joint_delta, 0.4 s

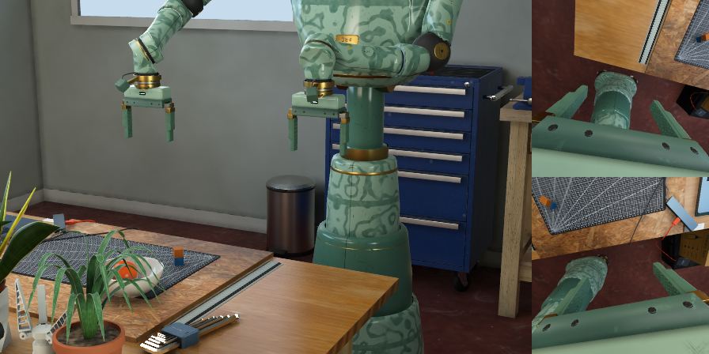R joints 7 56 -30 86 79 -83 36, 337 -450 262, 1 0 -100, 3 -100 0, 110. L joints 17 -3 -41 82 49 -120 82, 352 16 274, 0 0 -100, 0 -100 0, 110. Torso joints 634. Camera 2076 747 670, -87 -43 -24, -45 89 0

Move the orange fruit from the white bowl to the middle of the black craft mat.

R577420473414454504419500 L492605526480504622382500
